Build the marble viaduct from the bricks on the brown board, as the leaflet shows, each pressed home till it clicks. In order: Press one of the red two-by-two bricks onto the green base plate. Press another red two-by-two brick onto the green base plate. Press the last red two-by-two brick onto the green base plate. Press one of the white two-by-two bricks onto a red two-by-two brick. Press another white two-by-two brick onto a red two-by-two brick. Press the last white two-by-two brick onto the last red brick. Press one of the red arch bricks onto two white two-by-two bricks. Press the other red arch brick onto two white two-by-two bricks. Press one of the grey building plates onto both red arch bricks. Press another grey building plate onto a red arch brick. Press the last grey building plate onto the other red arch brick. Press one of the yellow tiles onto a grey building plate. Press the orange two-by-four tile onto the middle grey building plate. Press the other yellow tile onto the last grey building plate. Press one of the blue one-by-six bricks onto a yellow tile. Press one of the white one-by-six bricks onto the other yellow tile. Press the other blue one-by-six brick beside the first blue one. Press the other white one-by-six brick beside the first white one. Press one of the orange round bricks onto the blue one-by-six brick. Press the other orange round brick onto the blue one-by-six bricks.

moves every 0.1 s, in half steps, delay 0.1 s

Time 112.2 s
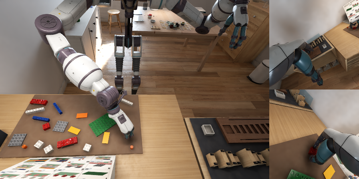C548 R498678329500600500561500421020t521530653i523586655m509554593e401579416 L639583430500600500494500600119t521513652i530370654m506370654e656606537

Rt500502500i500499500
Rt500505500i500496500
hold
Rt500504500i500496500
Rt500504500i501495500
Rt500504500
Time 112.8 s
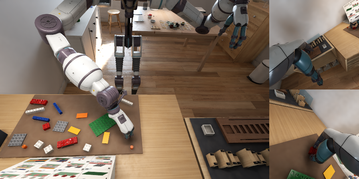C548 R498678329500600500561500421014t521534653i523583655m509554593e401579416 L639583430500600500494500600119t521513652i530370654m506370654e656606537

Rt500505500i501494500
R500502500t500505500i500494500
Rt500506500i500494500
Rt500503499i500496499
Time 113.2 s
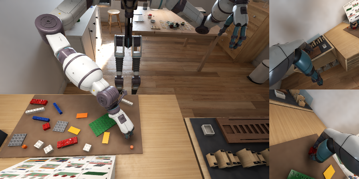C548 R498678329500600501561501421011t521536654i523579656m509554593e401579416 L639583430500600500494500600119t521513652i530370654m506370654e656606537

Rt501507498i501494498m500500496
R498498500t500509498i501491498m500499496
R494482503m500499496
R485466508m500500496
